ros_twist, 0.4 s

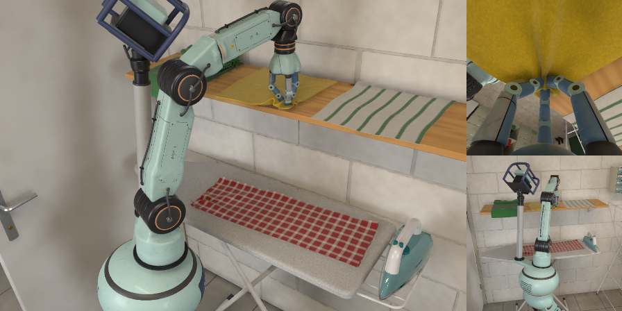R 387 167 1338, 0 0 -100, 87 -49 0, 4, tips 0 -8 147, 9 6 147, -9 7 147. Camera 116 -1027 1866, 7 86 -50, 99 -12 -7

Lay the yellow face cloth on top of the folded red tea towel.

twist: {linear: {x: -0.014, y: -0.004, z: 0.068}, angular: {x: 0.00, y: 0.00, z: 0.00}}
gripper: {position: 0.044}
thumb: {thumb_x: 0.000, thumb_y: 0.000, thumb_z: 0.000}
index: {index_x: 0.000, index_y: 0.000, index_z: 0.000}
middle: {middle_x: 0.000, middle_y: 0.000, middle_z: 0.000}
